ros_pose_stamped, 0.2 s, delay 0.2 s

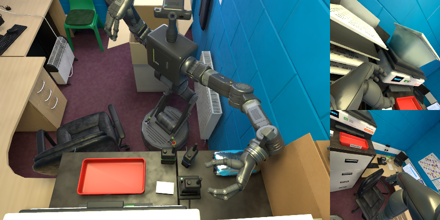R 303 11 261, 0 0 -100, 100 0 0, 96, tips 15 -12 123, 21 106 124, 4 106 125, -13 107 122, -28 104 102. L 504 630 188, 67 -69 -28, -72 -70 1, 58, tips 15 -11 125, 21 -83 126, 4 -83 125, -12 -84 122, -28 -86 109. Camera 705 613 796, -39 -35 -85, -69 72 2
right_pose: {position: {x: 0.3028, y: 0.0112, z: 0.2606}, orientation: {x: 0.707, y: 0.708, z: 0.001, w: 0.001}}
right_gripper: {position: 0.0960}
right_thumb: {thumb_x: 0.0149, thumb_y: -0.0119, thumb_z: 0.1231}
right_index: {index_x: 0.0211, index_y: 0.1056, index_z: 0.1242}
right_middle: {middle_x: 0.0039, middle_y: 0.1062, middle_z: 0.1253}
right_ring: {ring_x: -0.0126, ring_y: 0.1067, ring_z: 0.1216}
right_little: {little_x: -0.0282, little_y: 0.1043, little_z: 0.1022}
left_pose: {position: {x: 0.5036, y: 0.6298, z: 0.1877}, orientation: {x: 0.737, y: -0.309, z: 0.553, w: 0.235}}
left_gripper: {position: 0.0576}
left_thumb: {thumb_x: 0.0145, thumb_y: -0.0105, thumb_z: 0.1247}
left_index: {index_x: 0.0210, index_y: -0.0830, index_z: 0.1257}
left_middle: {middle_x: 0.0042, middle_y: -0.0833, middle_z: 0.1254}
left_ring: {ring_x: -0.0124, ring_y: -0.0838, ring_z: 0.1216}
left_little: {little_x: -0.0275, little_y: -0.0859, little_z: 0.1092}

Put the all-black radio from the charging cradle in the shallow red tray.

right_pose: {position: {x: 0.3021, y: 0.0102, z: 0.2612}, orientation: {x: 0.707, y: 0.708, z: 0.001, w: 0.001}}
left_pose: {position: {x: 0.5086, y: 0.6322, z: 0.1870}, orientation: {x: 0.734, y: -0.305, z: 0.561, w: 0.233}}
left_gripper: {position: 0.0577}
left_thumb: {thumb_x: 0.0147, thumb_y: -0.0103, thumb_z: 0.1247}
left_index: {index_x: 0.0210, index_y: -0.0831, index_z: 0.1257}
left_middle: {middle_x: 0.0041, middle_y: -0.0829, middle_z: 0.1254}
left_ring: {ring_x: -0.0125, ring_y: -0.0835, ring_z: 0.1216}
left_little: {little_x: -0.0279, little_y: -0.0863, little_z: 0.1091}
